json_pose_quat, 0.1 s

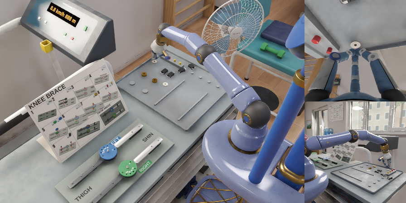R 769 -215 44, 34 -10 -93, 70 69 18, 0, tips 0 -7 147, 6 3 148, -6 3 148. Base. Camera -133 888 1138, 44 -53 -72, -76 -65 1
{"arm": {"position": [0.769, -0.215, 0.044], "rotation": [0.182, 0.392, 0.902, 0.021], "gripper": 0.000, "thumb": [0.000, -0.007, 0.147], "index": [0.006, 0.003, 0.148], "middle": [-0.006, 0.003, 0.148]}, "base": [0.000, 0.000, 0.000]}

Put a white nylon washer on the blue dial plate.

{"arm": {"position": [0.771, -0.215, 0.040], "thumb": [0.000, 0.000, 0.144], "index": [-0.005, -0.003, 0.141], "middle": [0.006, -0.003, 0.141]}}
